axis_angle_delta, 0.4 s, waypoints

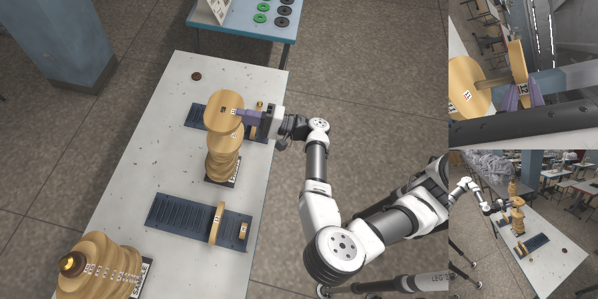R 765 -119 413, 100 0 0, 0 0 100, 21. Base. Camera 697 348 1057, 11 -47 -88, -97 -25 1

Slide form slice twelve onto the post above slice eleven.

position: 0.1 0.0 -3.0; rotation: -0.48 -0.84 0.26 0.1; gripper: 0.0
